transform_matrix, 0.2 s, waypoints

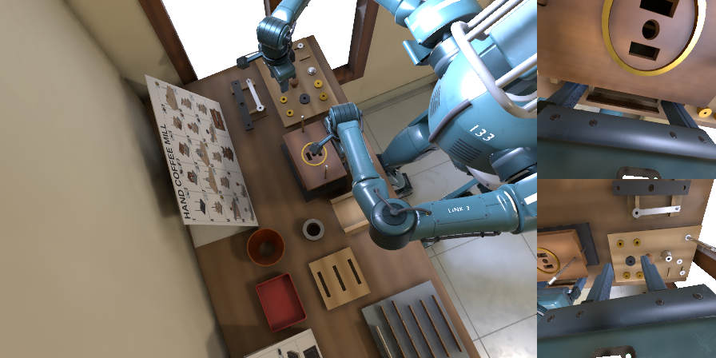R 410 -335 193, 0 0 -100, 14 -99 0, 44. L 317 -136 64, 0 -1 -100, 2 -100 1, 109. Base. Camera 576 260 1241, -3 -31 -95, -93 37 -9
right matrix: 0.990 0.138 0.000 0.410 0.138 -0.990 0.000 -0.335 0.000 0.000 -1.000 0.193; gripper: 0.044
left matrix: 1.000 0.019 -0.003 0.317 0.019 -1.000 -0.006 -0.136 -0.003 0.005 -1.000 0.064; gripper: 0.109
base: 0.000 0.000 0.000

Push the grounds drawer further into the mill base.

right matrix: 0.990 0.139 0.001 0.410 0.139 -0.990 0.004 -0.335 0.001 -0.004 -1.000 0.193
left matrix: 1.000 0.014 -0.002 0.293 0.014 -1.000 0.001 -0.136 -0.002 -0.001 -1.000 0.059; gripper: 0.098
